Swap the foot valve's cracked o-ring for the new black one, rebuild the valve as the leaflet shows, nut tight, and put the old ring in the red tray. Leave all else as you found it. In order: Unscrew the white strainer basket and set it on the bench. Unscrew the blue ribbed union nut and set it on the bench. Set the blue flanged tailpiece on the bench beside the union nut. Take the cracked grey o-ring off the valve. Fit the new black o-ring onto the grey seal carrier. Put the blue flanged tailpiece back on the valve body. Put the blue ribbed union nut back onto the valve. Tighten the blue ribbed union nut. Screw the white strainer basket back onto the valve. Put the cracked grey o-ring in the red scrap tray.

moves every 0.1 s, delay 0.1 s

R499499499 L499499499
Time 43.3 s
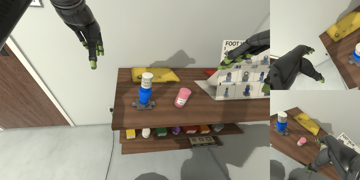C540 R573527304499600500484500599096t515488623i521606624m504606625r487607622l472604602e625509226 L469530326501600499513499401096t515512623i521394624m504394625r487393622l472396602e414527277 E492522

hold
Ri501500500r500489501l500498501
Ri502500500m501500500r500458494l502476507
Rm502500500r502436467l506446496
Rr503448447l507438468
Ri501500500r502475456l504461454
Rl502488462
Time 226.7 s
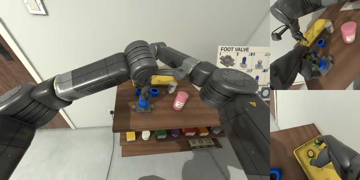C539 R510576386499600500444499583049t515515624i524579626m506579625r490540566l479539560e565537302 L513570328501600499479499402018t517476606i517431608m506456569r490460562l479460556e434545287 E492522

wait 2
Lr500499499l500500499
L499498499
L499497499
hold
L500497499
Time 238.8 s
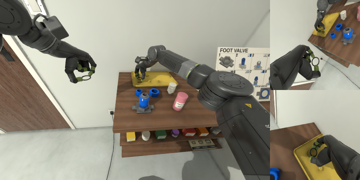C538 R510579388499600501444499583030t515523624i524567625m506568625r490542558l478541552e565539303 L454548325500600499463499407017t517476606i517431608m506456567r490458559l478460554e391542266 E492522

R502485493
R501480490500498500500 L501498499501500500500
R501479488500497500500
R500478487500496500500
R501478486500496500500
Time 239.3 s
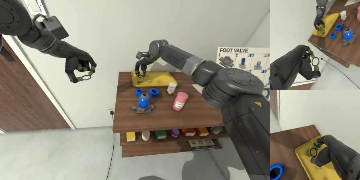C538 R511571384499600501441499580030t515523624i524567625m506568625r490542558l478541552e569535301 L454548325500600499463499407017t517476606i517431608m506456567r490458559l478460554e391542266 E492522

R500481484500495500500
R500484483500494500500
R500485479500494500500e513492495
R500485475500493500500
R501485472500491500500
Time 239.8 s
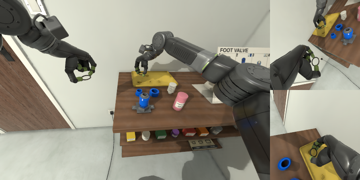C539 R511563374500600501433499574030t515523624i524567625m506568625r490542558l478541552e576531298 L454548325500600499463499407017t517476606i517431608m506456567r490458559l478460554e391542266 E492522

R500485470499490501500
R500485468499490501500e517494493
R501485466499489500500
R502488466500489500500
R502489466500489500500 L500498499
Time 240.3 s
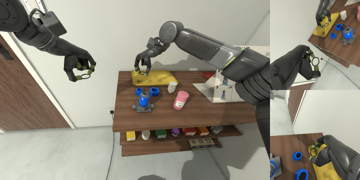C539 R511555358499600501421499561030t515523624i524567625m506568625r490542558l478541552e586527294 L455547324500600499463499407017t517476606i517431608m506456567r490458559l478460554e391541266 E492522

R503494465500490500500
R502495465499490500500
R501497466499491500500e515500492
R500498467499491500500
R501500465500491500500
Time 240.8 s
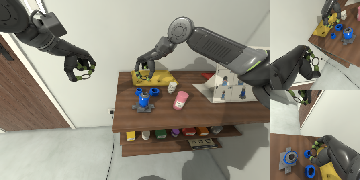C538 R512554342499600500412499547029t515523624i524567625m506568625r490542558l478541552e595528290 L454548325500600499463499407017t517476606i517431608m506456567r490458559l478460554e391542266 E492522

R501503464500492500500
R502503468500493500500
R502504474499494500500e511502493
R502505483499496500500
R501505489
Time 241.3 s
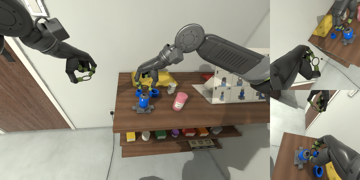C538 R513558330499600500407499536029t515523624i524567625m506568625r490542558l478541552e601532288 L454549326500600499463500407017t517476606i517431608m506456567r490458559l478460554e391543266 E492522

R501510495t502508499
R500512500
R500508500
R500502499
hold
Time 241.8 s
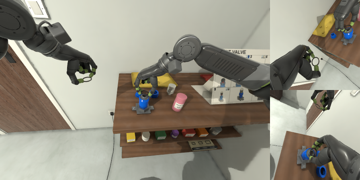C538 R513562329499600500407499536029t516523624i524567625m506568625r490542558l478541552e603534288 L454550326500600499463499407017t517476606i517431608m506456567r490458559l478460554e391543266 E492522

hold
hold
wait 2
R500499500t500508499
hold
hold
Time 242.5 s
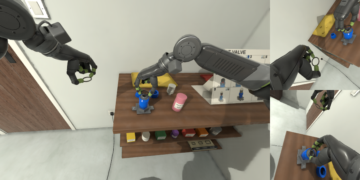C538 R513562329499600500407499536029t515523624i524567625m506568625r490542558l478541552e602534288 L454550326500600499463499407017t517476606i517431608m506456567r490458559l478460554e391543267 E492522

hold
hold
R499500499
hold
R500501499
R501501498
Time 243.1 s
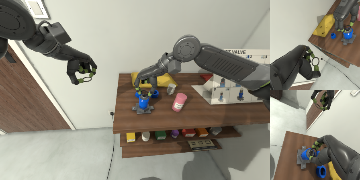C538 R513563329499600500407499536029t515523625i524567625m506568625r490542558l478541552e602534288 L454550326500600499463499407017t517476606i517431608m506456567r490458559l478460554e391543267 E492522

R500501498
R500501499
R500502499 Lt501498499r500500499
hold
R500501499
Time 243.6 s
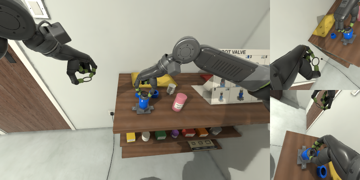C538 R513564329499600500407499536029t515523625i524567625m506568625r490542558l478541552e603535288 L454550326500600499463499407017t517476606i517431608m506456567r490458559l478460554e391543267 E492522

R500501499
R500503499
hold
R500502499t499508498m500498500
hold
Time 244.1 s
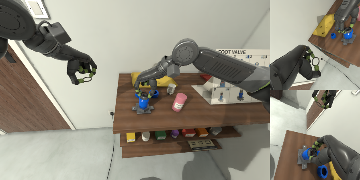C538 R513565329499600500407499536029t515523624i524567625m506568625r490542558l478541552e603535288 L454550326500600499463499407017t518476606i517431608m506456567r490458559l478460554e391543267 E492522

R500501498
hold
R501501499
R500499499
Rt502507499m500497499
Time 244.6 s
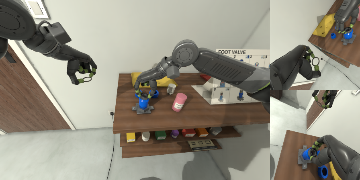C538 R513566329499600500407499536029t514523624i524567625m506568625r490542558l478541552e603536288 L454550326500600499463499407017t518476606i517431608m506456567r490458559l478460554e391543267 E492522

hold
hold
hold
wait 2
R501499498
hold
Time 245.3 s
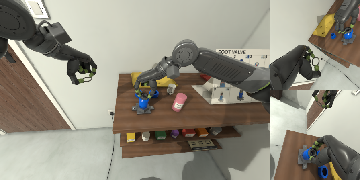C538 R513566329499600500407499536029t515523624i524567625m506568625r490542558l478541552e603535288 L454550326500600499463499407017t518476606i517431608m506456567r490458559l478460554e391543267 E492522

R501499499
R501500500
hold
R501501499
hold
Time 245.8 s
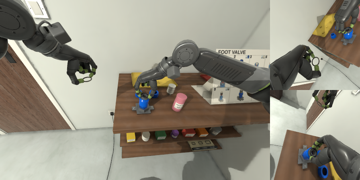C538 R513566329499600500407499536029t515523624i524567625m506568625r490542558l478541552e603536288 L454550326500600499463499407017t518476606i517431608m506456567r490458559l478460554e391543267 E492522

R500499499 Lt498498499
hold
hold
hold
hold
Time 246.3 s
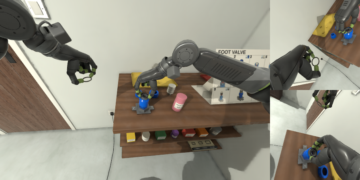C538 R513566329499600500407499536029t515523624i524567625m506568625r490542558l478541552e603536288 L454550326500600499463499407017t517476607i517431608m506456567r490458559l478460554e391543267 E492522

hold
R501499499t501506499i500497499m500498500
Rt500502500i500499500m500499500
Rt500499500i500501500m500501500
Rt500499500i500501500m500501500
Rt500498500i500502500m500502500
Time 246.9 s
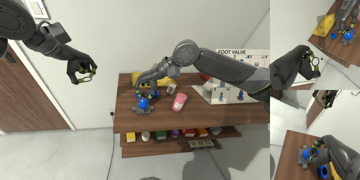C538 R513566329499600500407499536032t515521624i524568626m506568625r490542558l478541552e603536288 L454550326500600499463499407017t517476607i517431608m506456567r490458559l478460554e391543267 E492522

Rt500498500i500503500m500503500
Rt500495500i500507500m500508500r500500501l500499501
Rt500495500i500508500m500510500r500499504l500499504
Rt500497500r500499505l501498505 Lt501498499i500503499
Rm500502500r500499505l501499505 Lt501498500i500502500m500500499
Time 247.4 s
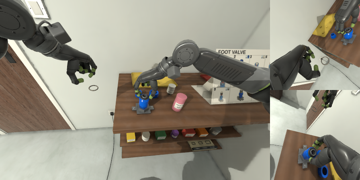C538 R513566329499600500407499536045t514516624i524576626m506577625r490541560l478540554e603536288 L454550326500600499463499407014t516475606i518435607m506456567r490458559l479460554e391543267 E492522

Rr500499504l500499504 Lt501499501i500501501m500500507r500502508l500501506
Rr500499503 Lt500496501i500503501
Lt500496501i500504501m500500507r500501506
Rr500500501 Lt500495500
Lt500496500i500505500
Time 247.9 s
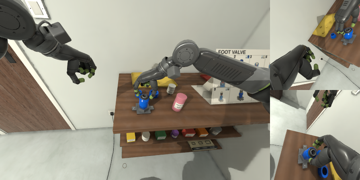C538 R513566329499600500407499536046t514516624i524577626m506578625r490540565l478539559e603536288 L454550326500600499463499407007t517470607i518438608m506457574r490460566l479461559e391543267 E492522

Li500505500
Lt500497500i500505500
Lt500497500i500505500
Lt501497500i501505500
Lt501497500i501505500
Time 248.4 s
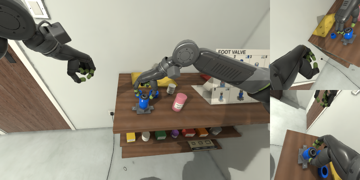C538 R513566329499600500407499536046t514516624i524577626m506578625r490540566l478539559e603536288 L454550326500600499463499407000t517465607i519445608m506457574r490460566l479461560e391543267 E492522

Lt500497500
Lt500497500
Lt500496500
Lt500495500
Lt500497499
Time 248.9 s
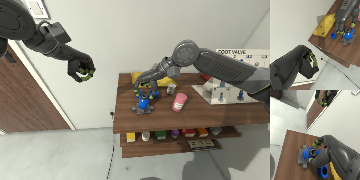C538 R513566329499600500407499536046t514516624i524577626m506578625r490540566l478539559e603536288 L454550326500600499463499407000t518461607i519449608m506457574r490460566l479461560e391543267 E492522

Lt500498498i500503498m500500499r500500499l500500499
Lt500497497i500504497m500500497r500500497l500500497
Ll501500497
R500496499t501499500i500501500m500501500 Lm500500497r500500497
R500490499 Lm500500497r500500497l501499498
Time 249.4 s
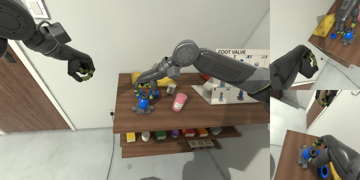C538 R513566329499600500407499536046t514516624i524577626m506578625r490540566l478539559e603536288 L454550326500600499463499407000t517460606i519449608m506456572r490460563l479461557e391543267 E492522

R499485500t500498500i500502500m500502500 Lm500500497l500500498
R499483500 Lm500500497r500499498l500500498
R498485502500501500500 Lm500500497r500499498l500499498
R498489507500505500500t500499500 Ll500499499
R497492514500509500500i500501500m500501500 Lr500499499
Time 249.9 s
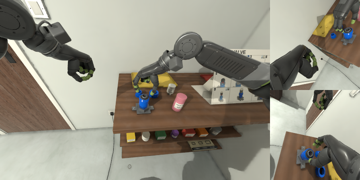C538 R513559330499600500407499537050t515514624i524579625m506580625r490540566l478539559e601533288 L454550326500600499463499407000t517460606i519449607m507456567r490459560l479460554e391543267 E492522

R497494521500514500500
R496496525500516500500
R495498526500517500500e486490505
R495501525500517500500
R495504525501517500500
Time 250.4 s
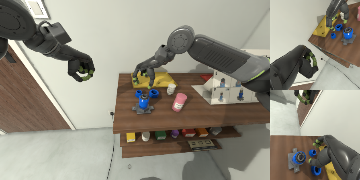C538 R511558341499600499419499559051t515514624i524580625m506580625r490540566l478539559e595529291 L454550327500600499463499407000t517460606i519449607m507456567r490458559l479459554e391543266 E492522

R495509525501516500500
R494511524501514500500
R495512520501511500500
R497514513500507500500
R500516508500503500500
